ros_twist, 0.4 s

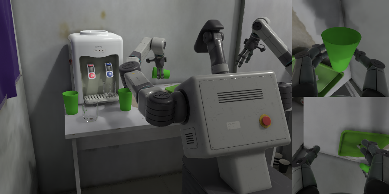R 658 -431 203, 28 17 -95, -51 86 0, 105, tips 0 -62 146, 12 61 147, -12 61 147. L 908 -4 106, 48 -23 -85, 81 -25 53, 58, tips 0 38 145, 12 -38 146, -12 -36 146. Camera -641 560 515, 90 -27 -33, -29 -96 1

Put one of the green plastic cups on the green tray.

right_twist: {linear: {x: -0.001, y: 0.000, z: 0.001}, angular: {x: 0.00, y: 0.00, z: 0.00}}
right_gripper: {position: 0.106}
right_thumb: {thumb_x: 0.000, thumb_y: 0.000, thumb_z: 0.000}
right_index: {index_x: 0.000, index_y: 0.000, index_z: 0.000}
right_middle: {middle_x: 0.000, middle_y: 0.000, middle_z: 0.000}
left_twist: {linear: {x: -0.077, y: -0.069, z: 0.046}, angular: {x: 0.42, y: -0.40, z: -0.35}}
left_gripper: {position: 0.043}
left_thumb: {thumb_x: 0.000, thumb_y: 0.000, thumb_z: 0.000}
left_index: {index_x: 0.000, index_y: 0.000, index_z: 0.000}
left_middle: {middle_x: 0.000, middle_y: 0.000, middle_z: 0.000}
